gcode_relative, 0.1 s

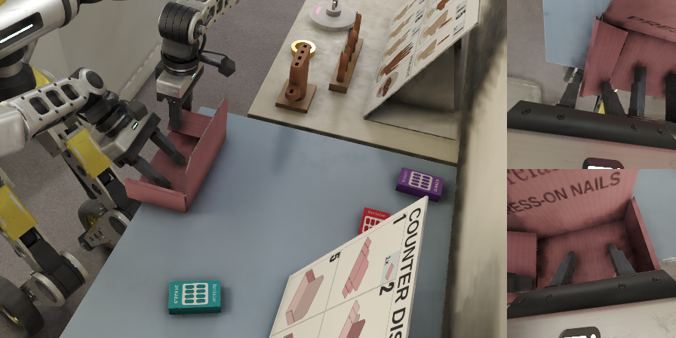R 414 43 17, 67 22 -71, 31 -95 0, 56. L 354 146 47, -7 -2 -100, 30 -95 0, 37. Base. Camera 922 -432 753, -38 57 -73, 81 58 3

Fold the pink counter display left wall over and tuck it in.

T2 G91 G1 X0.4 Y0.1 Z-1.9
